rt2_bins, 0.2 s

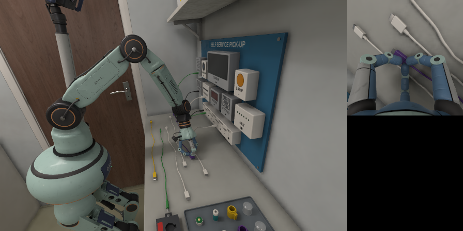R 472 -38 4, 5 -39 -92, -12 91 -39, 9, tips 0 -16 130, 9 6 132, -9 5 131. Base. Camera 319 -678 539, 12 90 -42, 98 -17 -9

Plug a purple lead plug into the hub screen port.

0 128 128 129 124 128 128 255 128 128 128 128 128 128 128 128 128 128 128 128
